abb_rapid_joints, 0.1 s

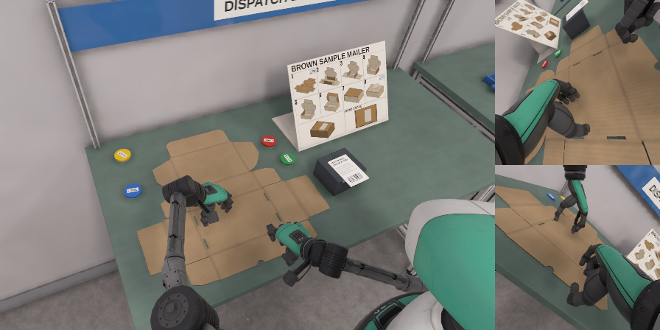R joints 6 20 -45 125 -22 -78 48, 407 -36 920, 26 0 -97, 97 2 26, 24, tips 16 19 107, 16 74 107, 6 43 74, -10 40 66, -21 39 60. L joints 68 19 -70 51 96 -63 -59, 589 53 916, 0 0 -100, -19 98 0, 61, tips 15 -9 125, 21 -85 126, 4 -84 125, -12 -85 121, -27 -83 111. Torso joints 340. Base. Camera 53 371 1834, 53 -41 -74, -55 -83 7
T_ROB_R: MoveAbsJ [5.9,19.5,-45.1,125.0,-21.9,-77.7,47.7], vmax, fine, tool0;
T_ROB_R: g_MoveTo 24.4;
T_ROB_R: Set_thumb [16.0,19.1,106.6];
T_ROB_R: Set_index [16.4,74.0,107.4];
T_ROB_R: Set_middle [6.1,43.1,74.1];
T_ROB_R: Set_ring [-10.3,40.1,65.8];
T_ROB_R: Set_little [-21.5,38.9,59.5];
T_ROB_L: MoveAbsJ [68.1,19.3,-69.8,51.0,96.4,-62.5,-59.2], vmax, fine, tool0;
T_ROB_L: g_MoveTo 60.5;
T_ROB_L: Set_thumb [15.0,-9.3,124.6];
T_ROB_L: Set_index [20.8,-85.4,125.5];
T_ROB_L: Set_middle [4.3,-84.3,125.4];
T_ROB_L: Set_ring [-12.2,-84.9,121.5];
T_ROB_L: Set_little [-26.8,-83.3,110.8];
Set_torso [340.5];
Set_base [0.0,0.0,0.0];

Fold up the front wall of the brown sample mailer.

T_ROB_R: MoveAbsJ [5.8,19.5,-45.0,125.1,-21.7,-77.7,47.7], vmax, fine, tool0;
T_ROB_R: g_MoveTo 24.1;
T_ROB_R: Set_thumb [17.0,19.3,106.4];
T_ROB_R: Set_index [16.4,74.1,108.1];
T_ROB_R: Set_middle [6.1,43.5,74.9];
T_ROB_R: Set_ring [-10.7,40.1,66.0];
T_ROB_R: Set_little [-21.3,38.9,59.5];
T_ROB_L: MoveAbsJ [68.1,19.5,-69.8,51.5,96.2,-62.2,-58.9], vmax, fine, tool0;
T_ROB_L: g_MoveTo 60.8;
T_ROB_L: Set_thumb [15.2,-8.9,124.6];
T_ROB_L: Set_index [20.9,-84.7,125.5];
T_ROB_L: Set_middle [4.2,-84.0,125.4];
T_ROB_L: Set_ring [-12.2,-85.4,121.4];
T_ROB_L: Set_little [-27.7,-86.7,109.4];
